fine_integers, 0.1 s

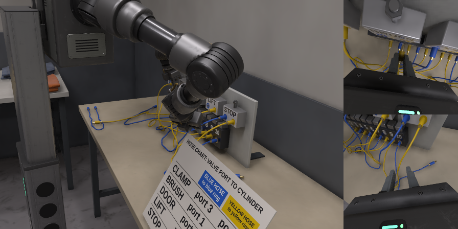R 400 -265 194, 61 35 -71, 50 -87 0, 30. L 579 151 198, 34 -4 -94, -11 -99 0, 14. Base. Camera -240 -1161 687, 48 80 -37, 86 -51 3
39993,-26546,19390,-26427,-7054,-10905,2959,57900,15111,19822,30720,-1659,5391,1364,0,0,0

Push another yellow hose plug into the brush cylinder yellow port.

39994,-26539,19391,-26428,-7055,-10905,2959,58503,15037,19796,30723,-1665,5396,26,-6,0,2
